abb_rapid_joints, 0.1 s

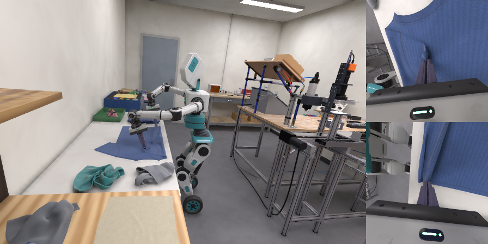R joints 103 17 -109 87 -65 83 -33, 419 -58 896, -23 -3 -97, 96 12 -23, 2. L joints 80 55 -83 61 90 -105 -76, 455 457 854, -34 -4 -94, 93 11 -34, 3. Torso joints 330. Base. Camera 287 1750 1455, -8 -95 -29, -99 5 9
T_ROB_R: MoveAbsJ [102.8,16.7,-108.8,87.2,-64.7,82.8,-32.6], vmax, fine, tool0;
T_ROB_R: g_MoveTo 1.8;
T_ROB_L: MoveAbsJ [79.7,54.6,-83.4,61.4,90.2,-104.9,-76.0], vmax, fine, tool0;
T_ROB_L: g_MoveTo 2.9;
Set_torso [330.4];
Set_base [0.0,0.0,0.0];

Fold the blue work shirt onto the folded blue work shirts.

T_ROB_R: MoveAbsJ [105.3,18.7,-108.1,93.0,-65.0,82.1,-28.8], vmax, fine, tool0;
T_ROB_L: MoveAbsJ [79.9,55.3,-83.2,62.7,90.4,-105.4,-75.4], vmax, fine, tool0;
T_ROB_L: g_MoveTo 1.0;
